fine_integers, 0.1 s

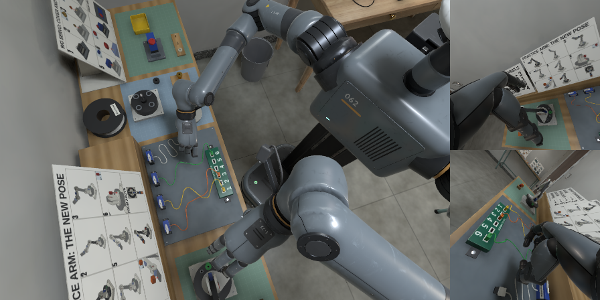R 420 -350 92, 17 -3 -98, 55 83 8, 16, tips 17 24 108, 26 68 109, 6 44 75, -13 40 67. L 522 -21 462, 0 0 -100, -100 0 0, 96, tips 17 13 122, 29 -106 123, 6 -107 125, -18 -107 121. Camera 568 -50 993, -25 -21 -94, -75 66 5
41950,-34965,9173,8648,28366,380,1577,1711,2366,10751,2590,6823,10919,560,4364,7464,-1310,4019,6672,52246,-2122,46234,-22208,22211,-10,9600,1683,1264,12196,2906,-10598,12349,560,-10690,12459,-1799,-10703,12099

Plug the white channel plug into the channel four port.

42303,-37936,7833,9181,29939,609,1585,1631,2381,10830,2587,6828,10914,560,4365,7475,-1320,4022,6624,52255,-2127,46182,-22211,22213,6,9600,1684,1264,12196,2906,-10598,12349,560,-10690,12459,-1799,-10703,12099
